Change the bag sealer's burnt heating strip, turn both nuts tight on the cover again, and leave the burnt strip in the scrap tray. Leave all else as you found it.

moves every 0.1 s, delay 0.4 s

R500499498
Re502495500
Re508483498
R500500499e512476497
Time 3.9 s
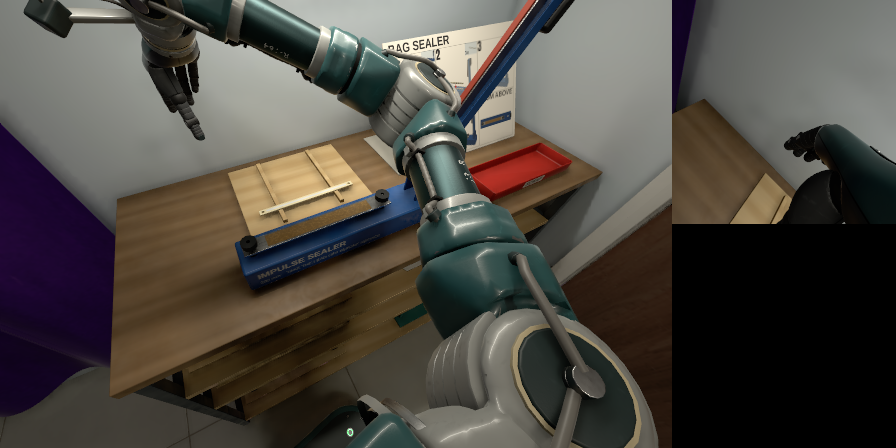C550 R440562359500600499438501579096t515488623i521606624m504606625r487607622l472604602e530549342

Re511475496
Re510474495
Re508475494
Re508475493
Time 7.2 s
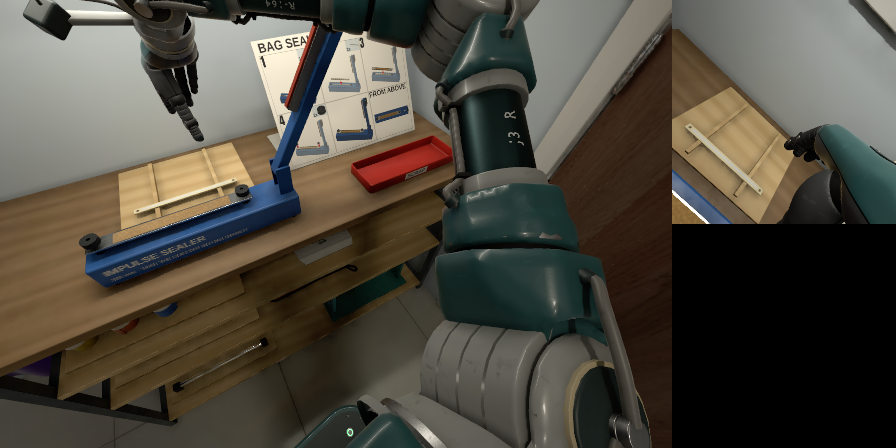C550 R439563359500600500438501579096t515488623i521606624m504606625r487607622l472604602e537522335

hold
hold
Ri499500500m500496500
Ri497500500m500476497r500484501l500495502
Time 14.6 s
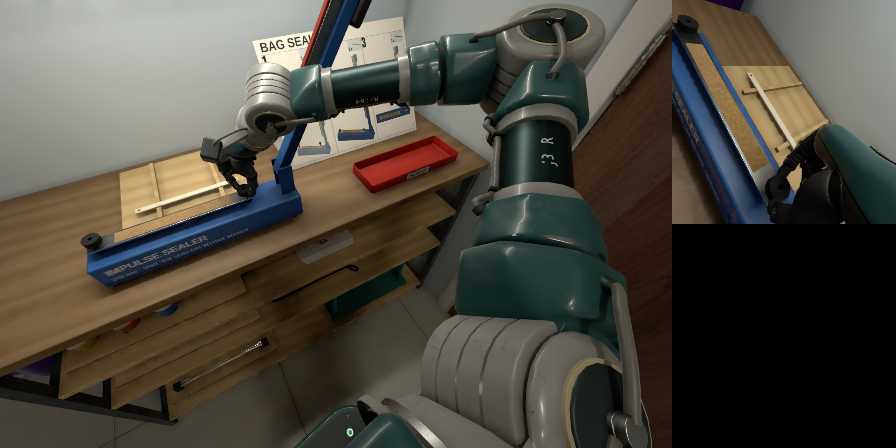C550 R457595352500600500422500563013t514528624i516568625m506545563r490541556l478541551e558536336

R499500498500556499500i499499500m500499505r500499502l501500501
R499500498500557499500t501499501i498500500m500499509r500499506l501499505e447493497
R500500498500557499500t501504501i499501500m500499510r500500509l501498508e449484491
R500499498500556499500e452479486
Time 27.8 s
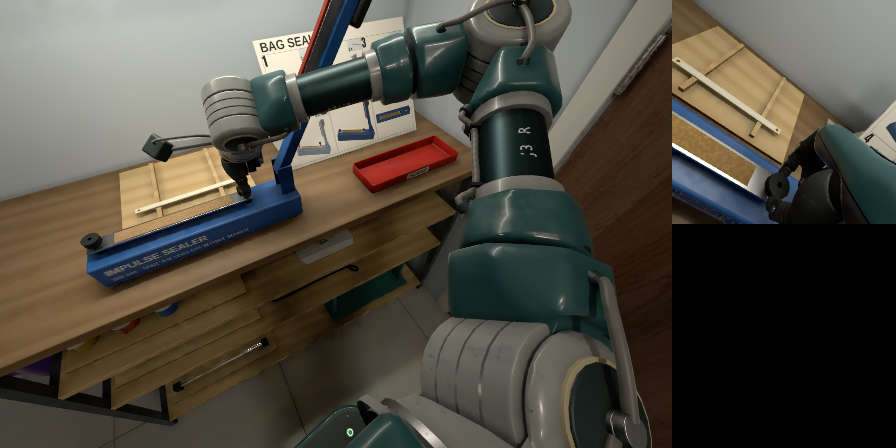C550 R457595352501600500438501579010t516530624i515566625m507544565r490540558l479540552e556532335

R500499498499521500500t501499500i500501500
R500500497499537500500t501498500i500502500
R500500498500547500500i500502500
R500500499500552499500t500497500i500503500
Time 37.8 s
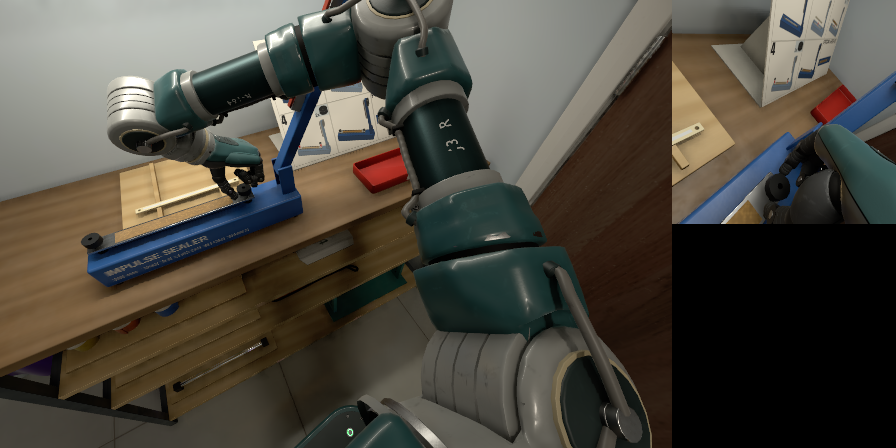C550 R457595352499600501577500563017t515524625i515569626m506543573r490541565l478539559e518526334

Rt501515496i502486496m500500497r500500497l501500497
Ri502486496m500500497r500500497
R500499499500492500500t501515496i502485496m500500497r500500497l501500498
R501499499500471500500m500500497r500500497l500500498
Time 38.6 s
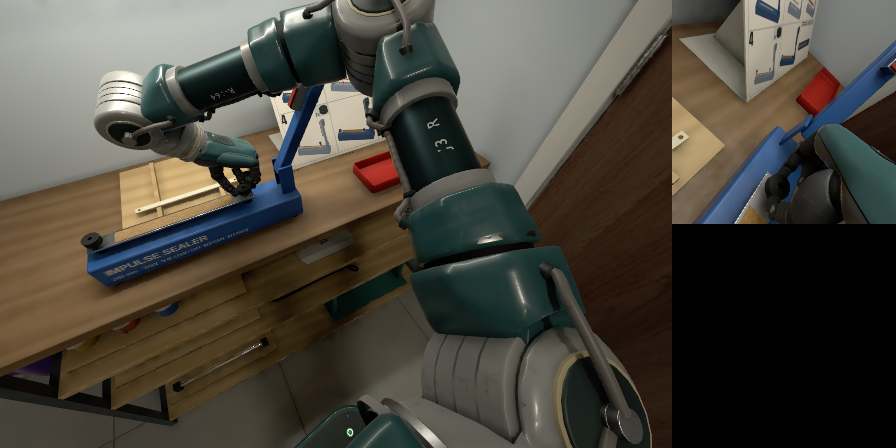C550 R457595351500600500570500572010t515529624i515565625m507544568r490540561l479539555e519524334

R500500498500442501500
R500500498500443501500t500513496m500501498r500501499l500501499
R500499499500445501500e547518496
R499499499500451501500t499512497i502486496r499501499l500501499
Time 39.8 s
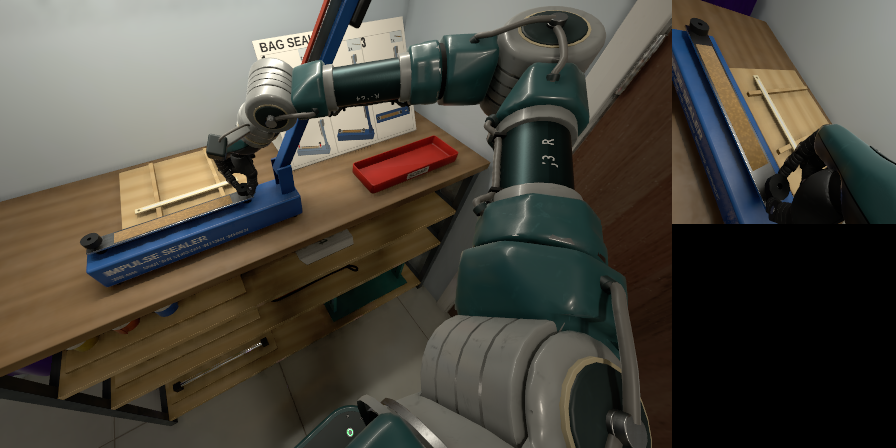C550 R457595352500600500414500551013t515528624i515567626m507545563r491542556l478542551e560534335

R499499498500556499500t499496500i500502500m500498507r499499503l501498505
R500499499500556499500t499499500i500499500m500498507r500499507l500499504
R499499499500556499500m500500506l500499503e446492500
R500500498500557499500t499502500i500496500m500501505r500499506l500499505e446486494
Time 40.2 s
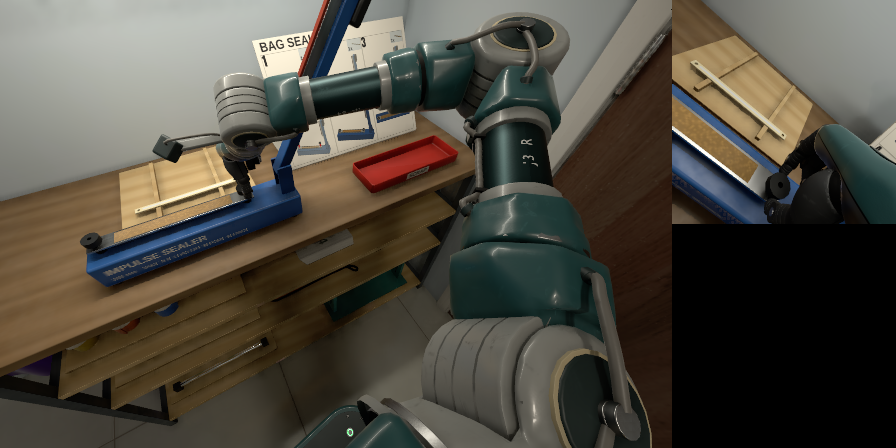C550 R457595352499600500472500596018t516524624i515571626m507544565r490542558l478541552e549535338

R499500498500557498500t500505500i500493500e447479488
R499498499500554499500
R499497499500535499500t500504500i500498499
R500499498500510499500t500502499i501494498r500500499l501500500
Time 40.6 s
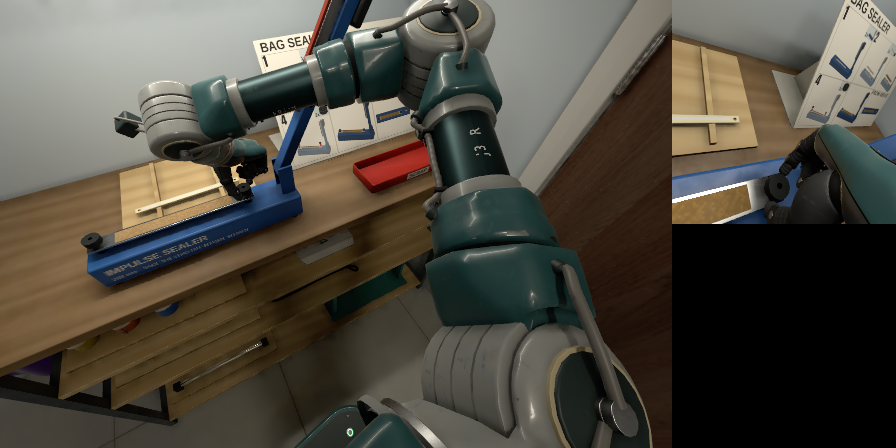C550 R457595351499600500542501591017t515524624i515570626m507543573r490540564l478539557e528530338

R501499498500481499500t501507498i502489497m500500497r500500498l501501498
R501499498500459500500t502512497i503484496r500500497
R501499498500447500500t501513496i502483495m500500497r500500497l501500497
R501499498500443500500t500514496m500500497r500500497l500500497
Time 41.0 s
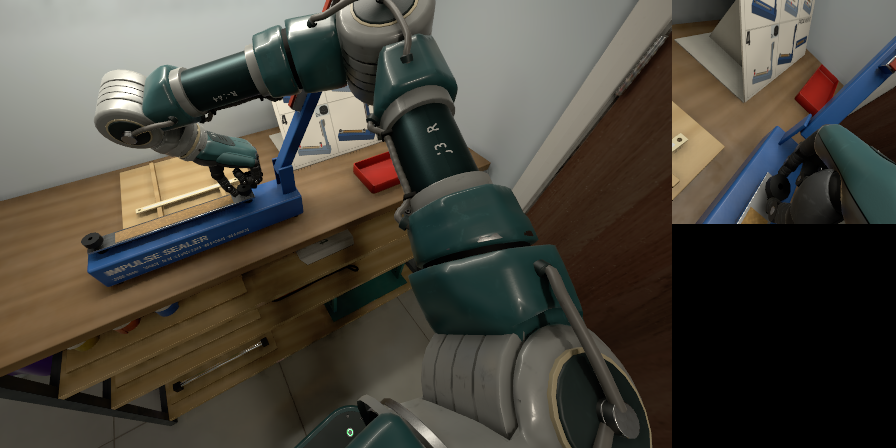C550 R457595351500600500579500562012t515528624i515566625m507544574r490540566l479539560e517528335

R500499498500442500500i502484495m500500497r500500497
R500499498500442501500t498513496m500500497r500500497l500500498
R500499498500442501500m500500497r500500497l501501498e555514498
R500499498500443501500
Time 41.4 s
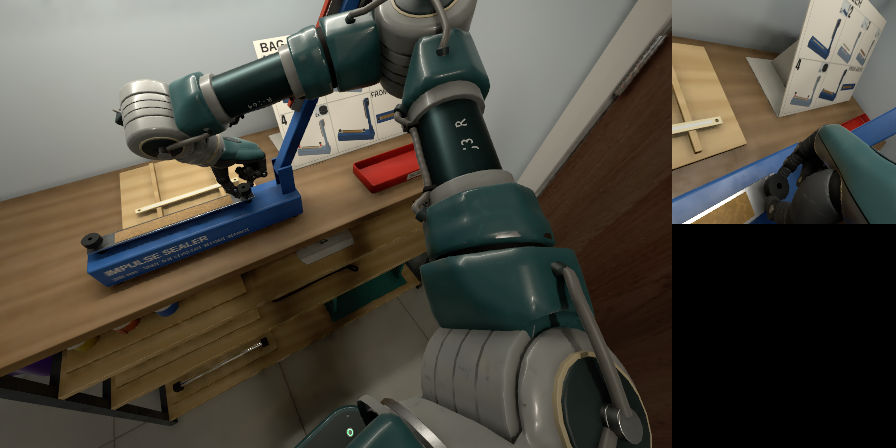C550 R458595352501600500514500599010t517529624i515565625m507544570r490540562l479539556e532527336

R500499498501448501500i503483495m500500497r500501498l500501498
R499499499500454501500
R499499499500462501500t500508498i502488497
Rt500502500i500497500m500500501r500499501l500500501
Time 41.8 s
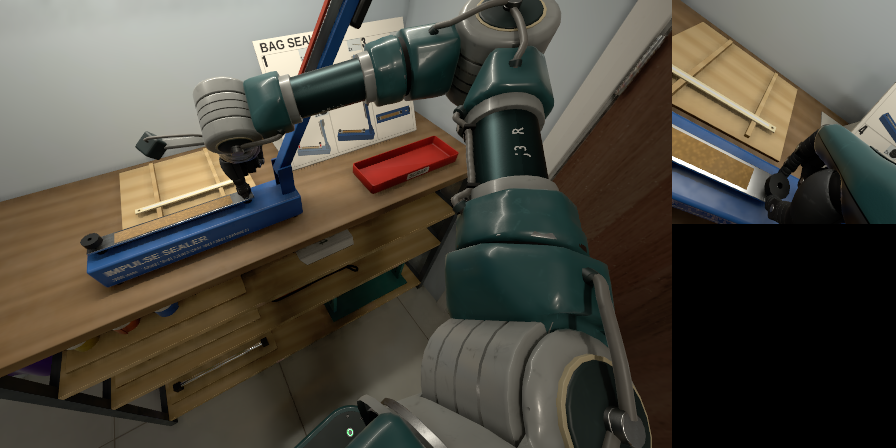C550 R457595352501600500445501583009t516530623i515566626m507544567r490540559l479540554e553532336

R500499499500502501500t501500500i500501500m500500502
R500500498500524500500t500499500i500502500
R500500498499538500500t500499500
R500499498500547500500t500498500i500502500
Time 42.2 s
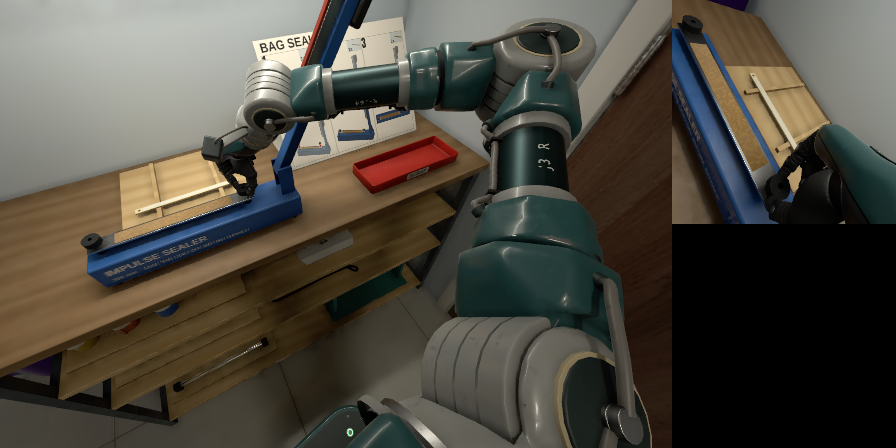C550 R457595352500600500411500545011t516529624i515566626m507544565r490540558l479541553e561537335

R500499499500553500500t501496500i500503500
R500499498500556500500t501497499i500503499e450483503
R499499499500556499500t500498500m500500502r500500502l500500501
R499499498500556498500t499498501m500500505r500500504l500500503
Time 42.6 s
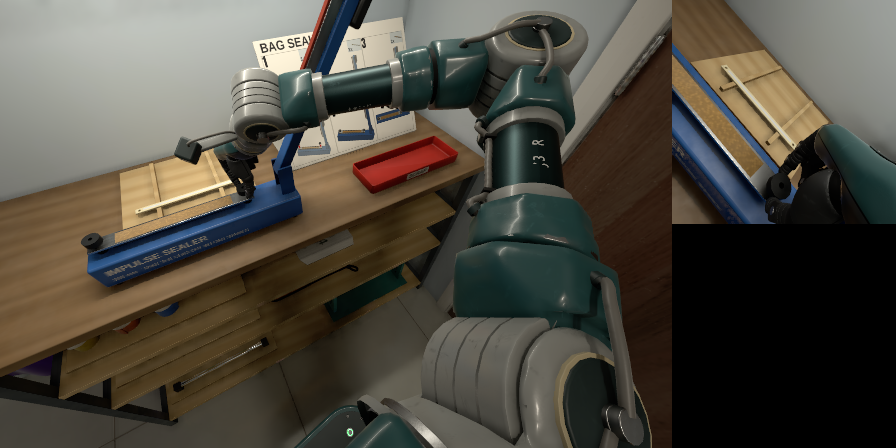C550 R457595352500600500450500587015t516527624i515570626m507544566r491539559l479541553e554534337

R499500498500557499500i500499500m499500507r500501507l500498506
R499500498500557499500t499501500i500498500r499501505e450494494
R500500499500555499500t499501500i500501500e453486488
R499498499500539499500t500505500i500496500m500500501e467485488
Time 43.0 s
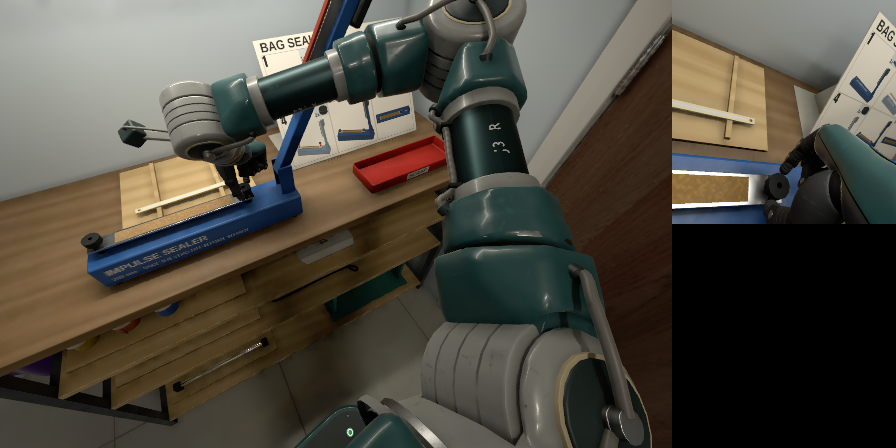C550 R457595352499600500519501598019t516524624i515572625m507544569r491539561l478541555e534529337

R499498498500517499500
R501499499t500505500
Ri500495500
Rt500501500i500499500
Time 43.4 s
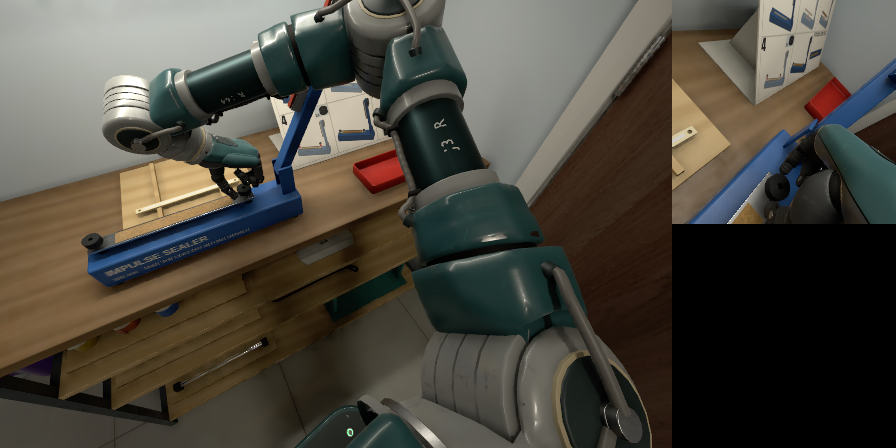C550 R457595351500600500579500561017t515525624i515571625m506543574r490540566l478539560e516524333

Rt500507498i501495499m500500499r500500499l501500499
R500500498500499500500t501513496i502489497m500500497r500500497l501500497
R500499499500484500500t501516495i502486496
R501499499500462500500m500500497r500500497l501501497
R501499499500448501500t501515496i502486496m500500497r500500497l501501497
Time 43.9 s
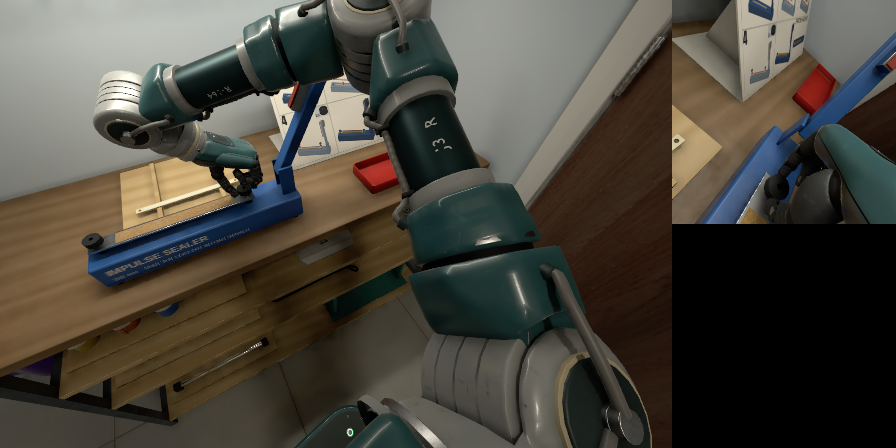C550 R457595351500600500581500558012t515528624i516566625m506543573r490540565l479539559e515524333

R501499499500444501500m500500497e547497503
R501499499500443500500m500500497r500500497l500500498
R500499499501442500500i501486496m500500497l500500498
R500499499500443501500m500500497r500501497l500500498
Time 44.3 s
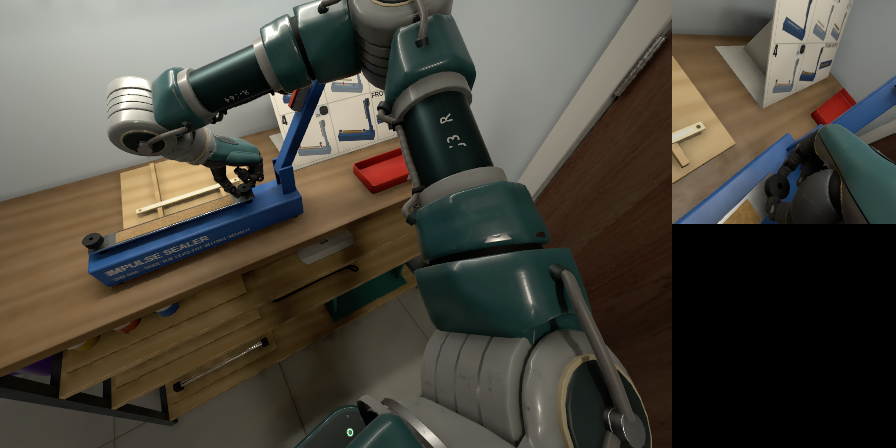C550 R457595352500600500547500588010t515529624i516566625m506544570r490540562l479540555e525523334

R500499499500444501500e552518499
R500499499500448501500m500501498r500501498l500501499
R499499499501454501500
R499499499500459501500t500512497i502487497m500501499r500501499l500501499
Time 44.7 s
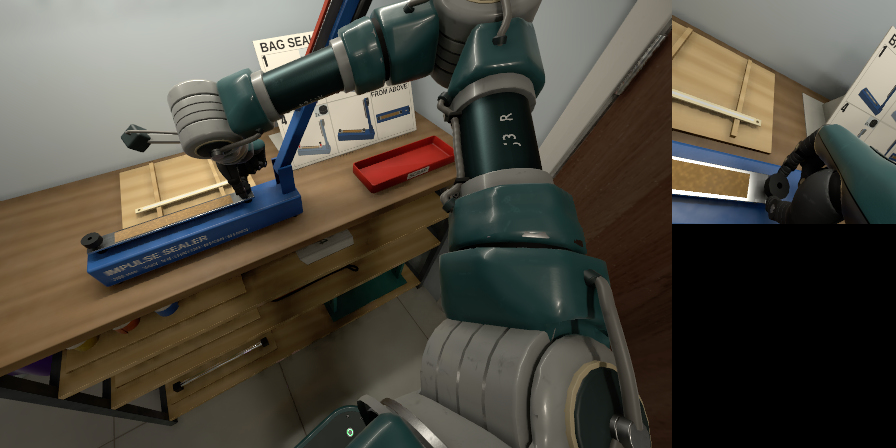C550 R457594352501600500467501595010t516529624i515566625m506544566r490540559l479540553e546526335

R499499499500475501500t500505499i501495499m500499500
R499499499500494501500t501500500i500501500m500499501r500500501l500499501
R500500498500515500500t501499500r500499501l500499501e498504502
R500500498500532500500t500499500i500502500e491511506
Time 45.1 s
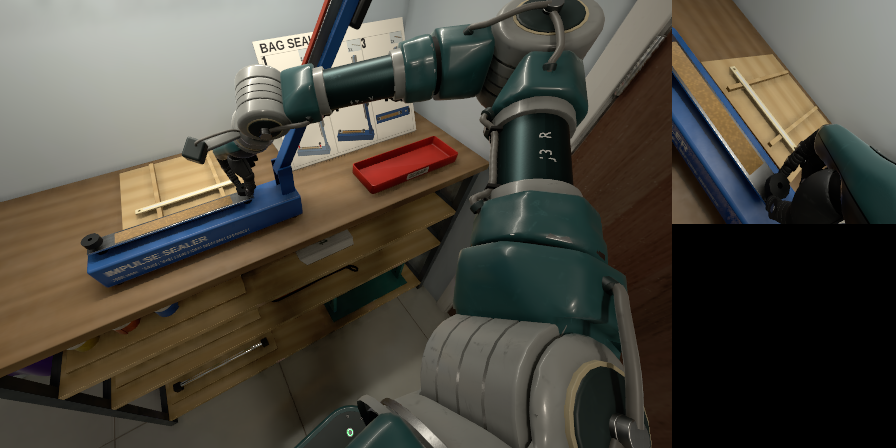C550 R457595352501600500415501552011t515530624i515566625m506545564r490541557l478541552e559532334

R500500498500542500500t500498500i500502500
R500500498500549500500t500496500i500504500
R500499498500554500500i500503500
R499499499500557499500
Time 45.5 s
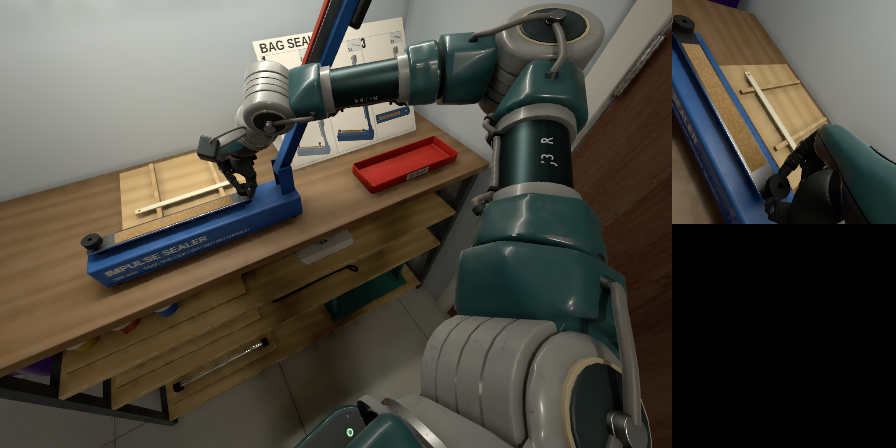C550 R457595352500600500424500564013t516528624i515568625m507544565r490541558l478540552e559535336

R499499499500557499500i500498500m500500505r500500502l501500502
R499499498501557499500t499500500m500500506r500500506l501499505
R500499498501557499500t499504500i500496500m500500508r500500508l501499507e448493495
R500500499500556499500t499505500i500495500e451488490
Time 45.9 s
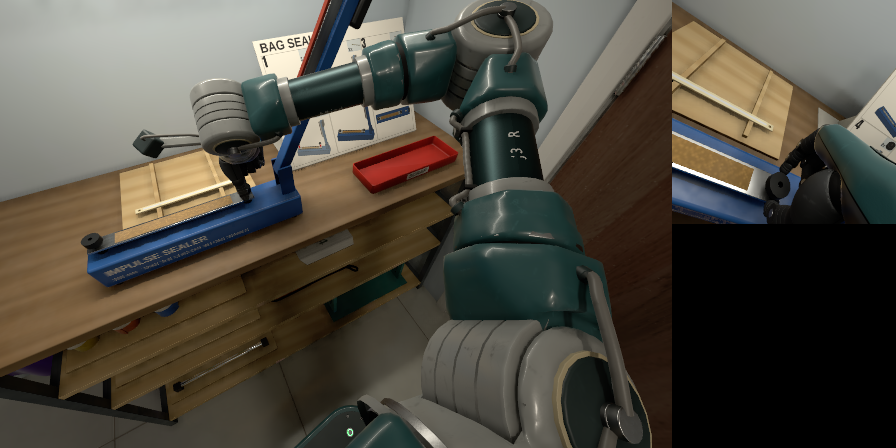C550 R457595352499600499488501599018t516524624i515572625m506544565r490541558l478540552e542531338

R500499499500549499500t500505500i500494500
R500498499500529499500t500503499i500496499
R500499499500502499500t501508498i501491498m500500498r500500498l500500498
R501499498500473499500t502514496i502486496m500500497r500500497
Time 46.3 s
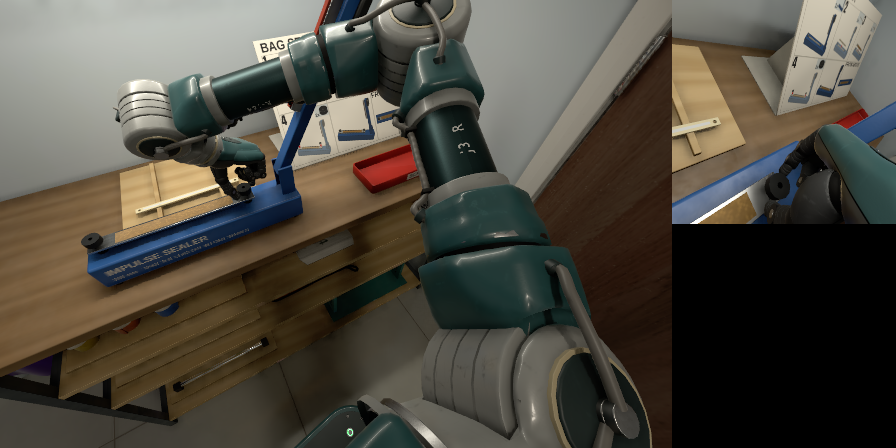C550 R457595352499600500564500577013t515527624i515568626m507543573r490540565l479539559e522528336

R501499498500454500500t502515496i502485496m500500497r500500497l501500497
R501499499500445500500t501515495i503484495m500500497r500500497
R501499499500443500500m500500497r500500497l501501497
R500499499500442500500t499515496m500500497r500500497
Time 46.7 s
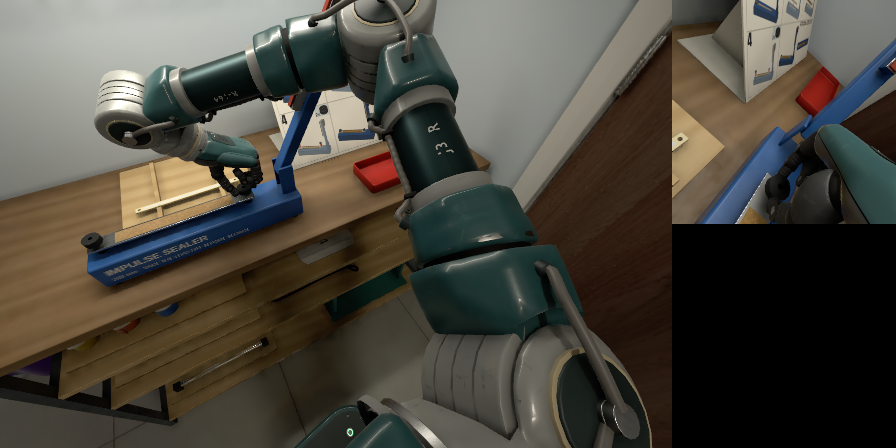C550 R457595351500600500571500571010t515529624i515565625m507543572r490540564l479539558e520527335

R500499499500442501500m500500497r500500497l500500498e557512500
R500499498500442501500m500500497r500500497l500500498
R500498498500444501500
R499498499501450501500m500500497r500501498l500501498
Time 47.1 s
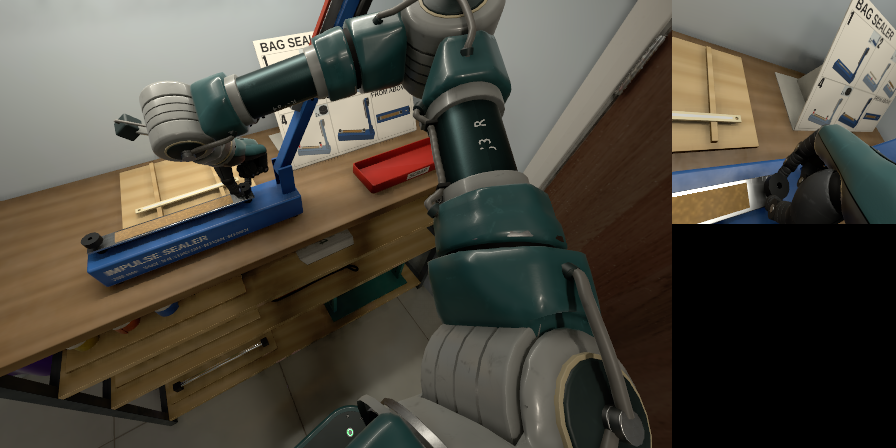C550 R457595352501600500487500599009t516530624i516565625m507544568r490540560l479540554e539528337

R499497499501455501500e525512496
R499497499500466502500
R499498500500483502500t501513496m500501499r499501499l500501499
hold
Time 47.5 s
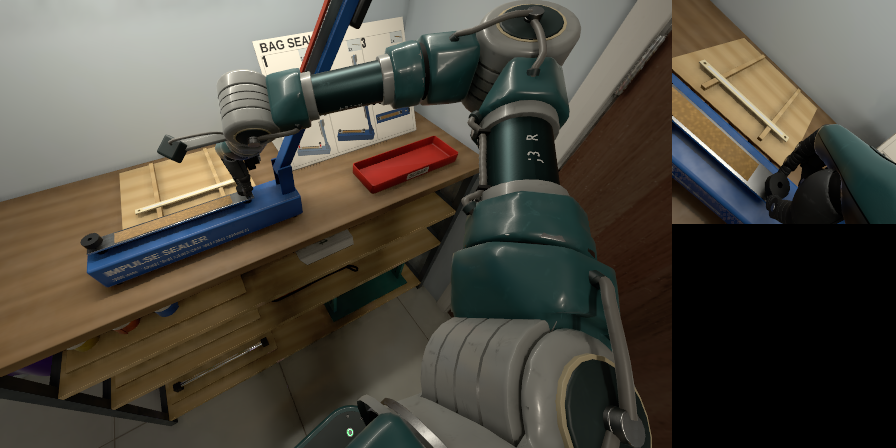C550 R457595352501600500422501563009t515530624i516566625m507544564r491541557l479540552e558535336

hold
Rt502514496r500502499
R500498499500500500500
R500496499
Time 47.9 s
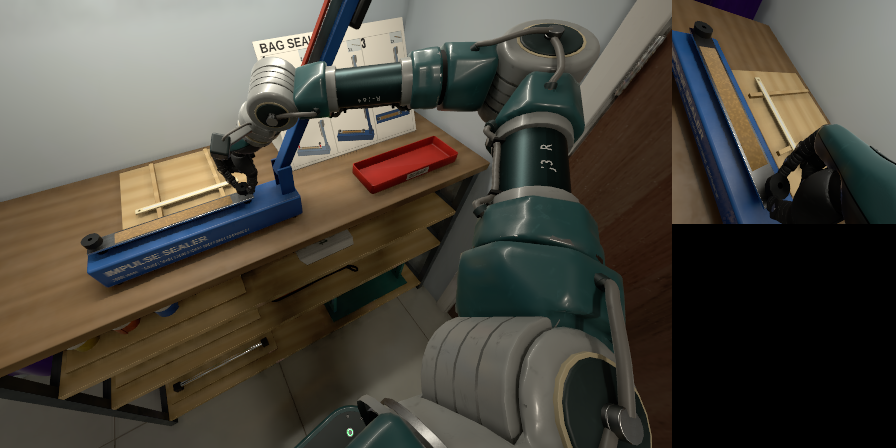C550 R457594352500600500410499543010t514530624i516565625m507545563r490542556l478541551e561537335

R500491498
R499486497
R494485493500501500500
R486488486500502499500
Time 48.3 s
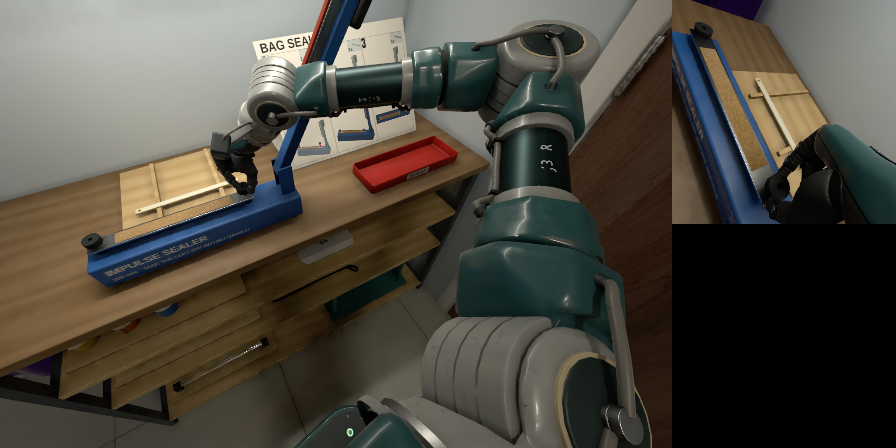C550 R457594352499600500410499543010t515530624i516565625m507545563r490543556l478542551e562537335

R477492476500503499500e477486503
R468495467500504500500e467483503
R461498461500506500500e458482503
R458500458500507500500e449483501
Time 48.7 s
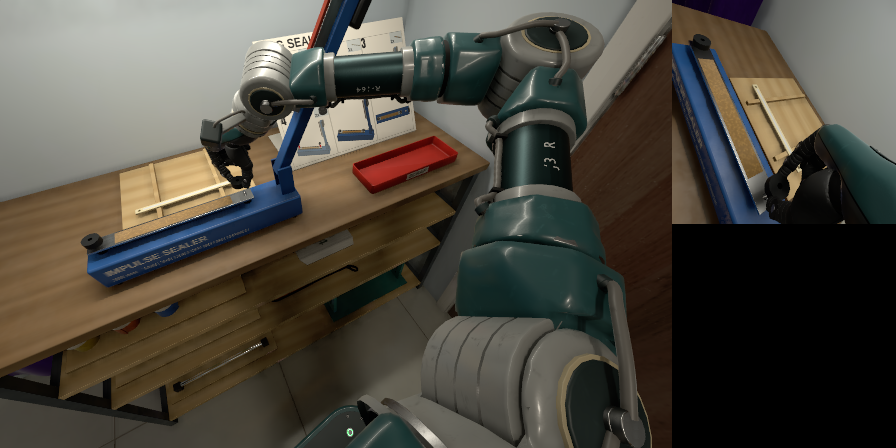C550 R454589350500600500410500545010t515530624i516565625m507545563r490543556l478542551e559534335

R456501457500508500500e444484498
R455501457500509500500e440485494
R453501459500510500500e437487489
R452501461500511500500e435490484
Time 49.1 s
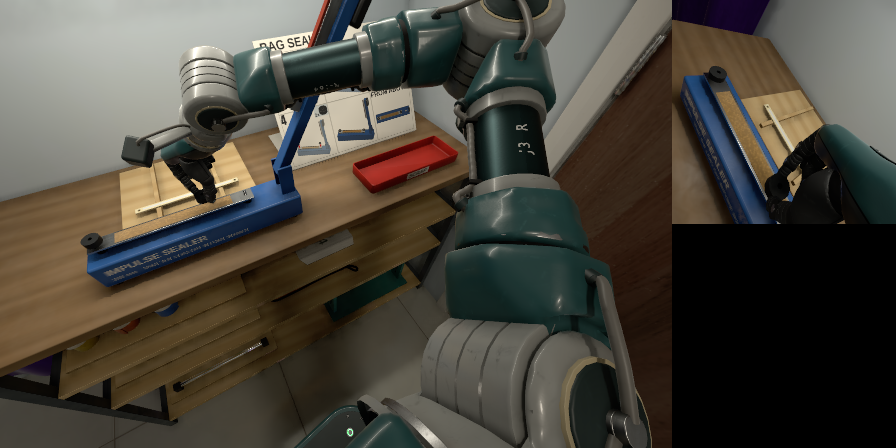C550 R439587335500600500414500552010t515530624i516565625m507545563r490543556l478542551e542526336

R451503464500512500500e434495479
R451507468500513501500e436500475
R451512472501514501500
R451517477501514500500
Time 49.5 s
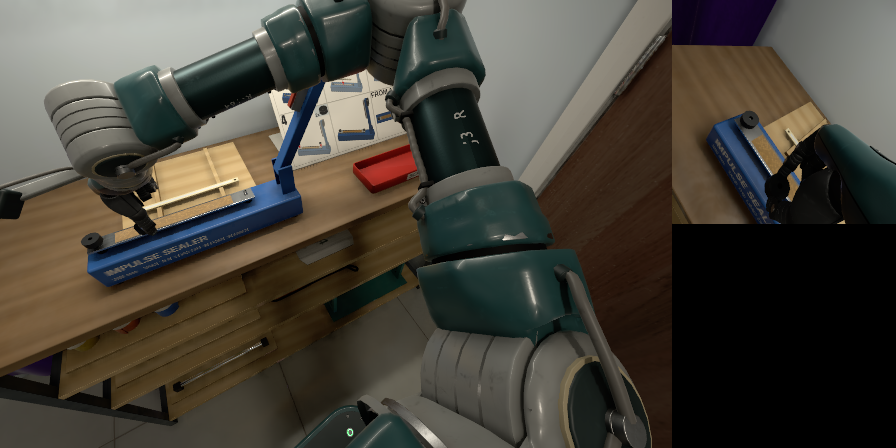C550 R420588318500600500423500563010t515530624i516565625m507545563r490543556l478542551e515521331

R453523481500513500500
R458528485500511501500e453536478
R466530488501509501500e463548486
R475532492501508501500e472551490
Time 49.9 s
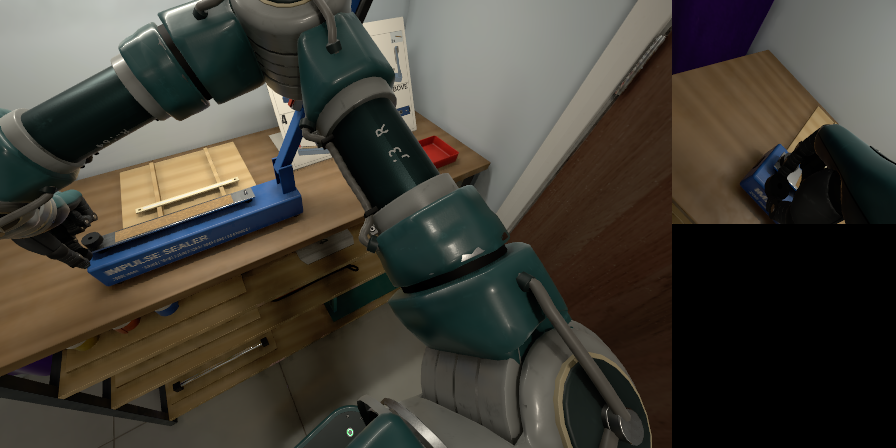C550 R399592306500600500437500577010t515530624i516565625m507545563r490543556l478542551e489522320

R485531495500506501500e482545494
R493528498500503501500e490537498
R498521499e497526501
R500512500e498518501
